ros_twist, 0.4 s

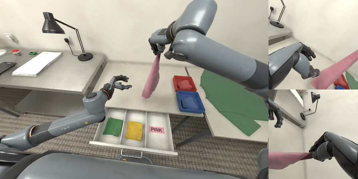R 566 -62 1258, 46 -18 -87, 61 77 16, 0, tips 16 41 124, 24 51 125, 6 48 124, -14 43 57. L 494 85 1099, 45 -81 -37, -88 -48 0, 41, tips 17 -18 124, 26 -75 125, 6 -75 125, -13 -40 67. Base. Head 6 50. Camera 127 8 1485, 64 7 -77, 10 -99 0

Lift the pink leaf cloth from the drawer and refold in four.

right_twist: {linear: {x: 0.004, y: 0.002, z: 0.000}, angular: {x: 0.10, y: 0.04, z: -0.52}}
right_gripper: {position: 0.000}
right_thumb: {thumb_x: 0.000, thumb_y: 0.000, thumb_z: 0.000}
right_index: {index_x: 0.000, index_y: 0.000, index_z: 0.000}
right_middle: {middle_x: 0.000, middle_y: 0.000, middle_z: 0.000}
right_ring: {ring_x: 0.000, ring_y: 0.000, ring_z: 0.000}
left_twist: {linear: {x: -0.019, y: -0.002, z: -0.006}, angular: {x: 0.00, y: 0.00, z: 0.15}}
left_gripper: {position: 0.041}
left_thumb: {thumb_x: 0.000, thumb_y: 0.000, thumb_z: 0.000}
left_index: {index_x: 0.000, index_y: 0.000, index_z: 0.000}
left_middle: {middle_x: 0.000, middle_y: 0.000, middle_z: 0.000}
left_ring: {ring_x: 0.000, ring_y: 0.000, ring_z: 0.000}
cmd_vel: {linear: {x: 0.000, y: 0.000}, angular: {z: 0.000}}
head: {pan: 0.00, tilt: 0.00}
